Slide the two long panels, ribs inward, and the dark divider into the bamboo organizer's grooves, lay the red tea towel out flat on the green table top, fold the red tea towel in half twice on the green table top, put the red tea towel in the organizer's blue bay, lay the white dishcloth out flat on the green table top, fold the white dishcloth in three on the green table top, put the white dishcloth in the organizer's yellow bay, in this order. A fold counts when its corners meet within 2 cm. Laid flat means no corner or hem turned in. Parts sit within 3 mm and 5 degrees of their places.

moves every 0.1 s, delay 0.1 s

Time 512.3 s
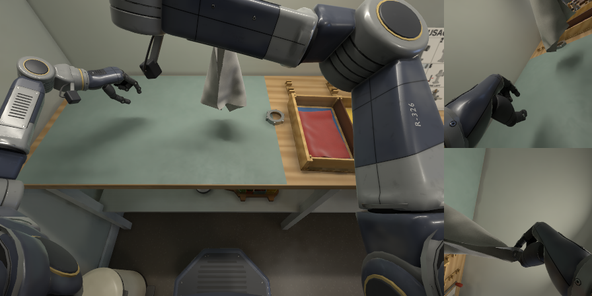C555 R494539365573543553443497582000t514540624i516553625m507545563r489543556l478542551e547529312 L420602377529593524429538440021t514478624i515428625m506457574r490460566l478461560e385582277 E500555

hold
hold
hold
hold
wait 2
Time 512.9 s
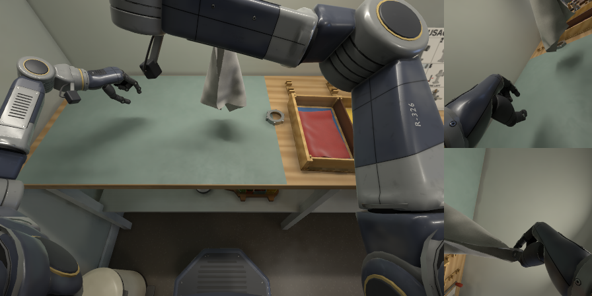C555 R494539365573543553443497582000t514540624i516553625m507545563r489543556l478542551e547529312 L420602377529593524429538440021t514478624i515428625m506457574r490460566l478461560e385582277 E500555

hold
hold
hold
hold
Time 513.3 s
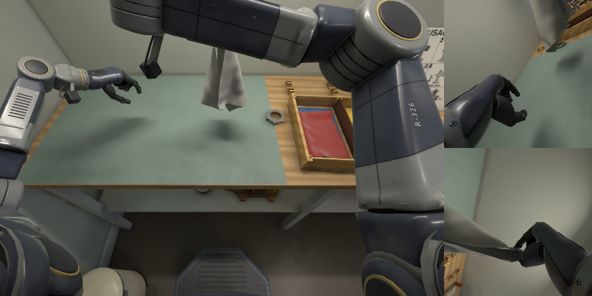C555 R494539365573543553443497582000t514540624i516553625m507545563r489543556l478542551e547529312 L420602377529593524429538440021t514478624i515428625m506457574r490460566l478461560e385582277 E500555

hold
hold
hold
hold
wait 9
